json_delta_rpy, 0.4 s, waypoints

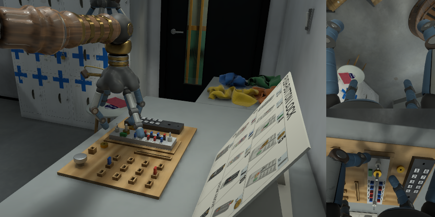R 657 20 61, -1 -1 -100, 81 59 -2, 66, tips 0 -43 179, 145 0 158, 0 43 179, -146 0 157. L 489 543 284, 0 0 -100, 0 -100 0, 195, tips 0 110 179, 110 0 179, 0 -110 179, -110 0 179. Camera 839 -767 402, -5 94 -34, 100 7 3

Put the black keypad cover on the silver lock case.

{"right": {"position": {"x": 26.4, "y": 25.2, "z": 0.4}, "rotation": {"roll": -0.4, "pitch": 0.0, "yaw": -36.5}, "thumb": {"thumb_x": 0.0, "thumb_y": -0.1, "thumb_z": 0.0}, "index": {"index_x": 0.6, "index_y": 0.0, "index_z": -0.1}, "middle": {"middle_x": 0.0, "middle_y": -0.4, "middle_z": -0.3}, "ring": {"ring_x": 0.3, "ring_y": 0.0, "ring_z": 0.1}}, "left": {"position": {"x": 0.2, "y": 0.7, "z": -0.7}}}
